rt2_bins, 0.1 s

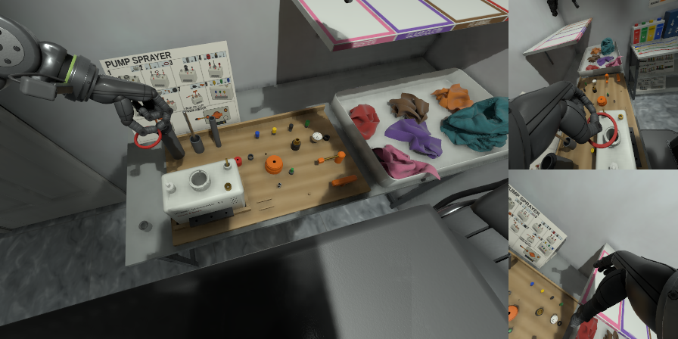R 518 -271 524, 0 0 -100, 100 0 0, 81, tips 13 -10 103, 18 89 104, 3 89 105, -11 90 102, -24 88 86. L 401 90 376, -39 -16 -91, -43 90 3, 0, tips 15 -33 90, 16 -46 91, 6 -37 56, -8 -35 50, -18 -34 45. Base. Head -15 61. Camera 117 -17 681, 46 -13 -88, -26 -97 0

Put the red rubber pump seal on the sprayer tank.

0 128 128 128 128 128 128 0 128 128 128 128 128 128 128 128 128 128 128 128 128 128 128 126 121 125 129 129 128 255 128 128 128 128 128 128 128 128 128 128 128 128 128 128 128 128 128 128 128 128
